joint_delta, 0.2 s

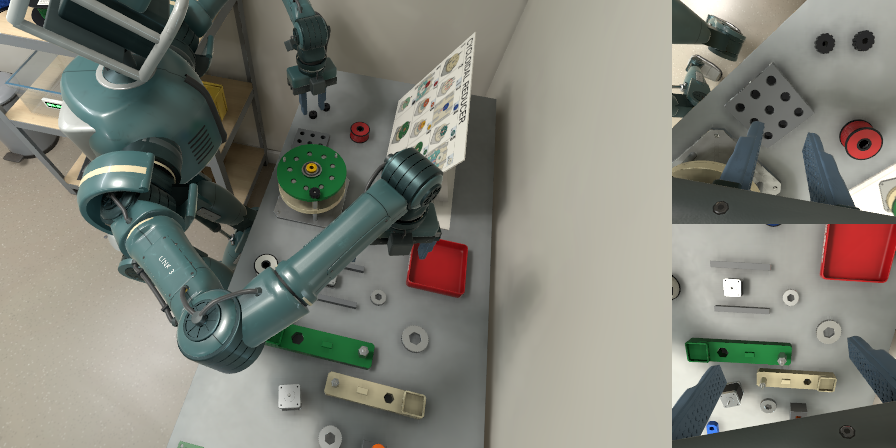R joints 118 56 -97 90 -74 106 -53, 464 -322 263, -1 -1 -100, 100 -2 -1, 110. L joints 115 49 -109 125 103 -81 2, 360 172 130, 0 0 -100, 95 33 0, 36. Torso joints 373. Base. Camera 330 -622 883, 7 50 -86, 100 -8 3

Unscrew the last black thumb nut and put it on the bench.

R500501500501500499500500 L507434521481529504454500 B500500500
